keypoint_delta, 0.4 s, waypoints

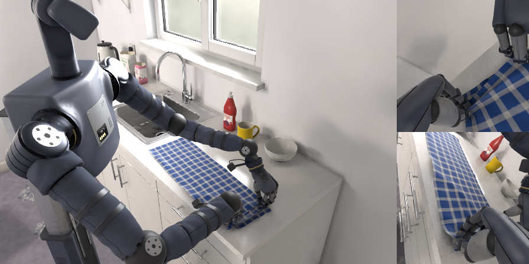R 80 852 769, 4 100 0, 14 0 99, 0, tips 16 42 122, 21 57 124, 4 58 124, -12 54 122, -27 56 109. L 224 859 869, 2 100 2, -59 0 81, 0, tips 14 -38 125, 21 -51 126, 4 -50 125, -12 -47 122, -28 -49 109. Camera 1789, -1 52 85, 100 3 0

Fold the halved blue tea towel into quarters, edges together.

R500500500499500495501500504t500503499i500498500m500499500r500500500l500500500 L493501503t502484495i499509496m500503498r500500500l500500500
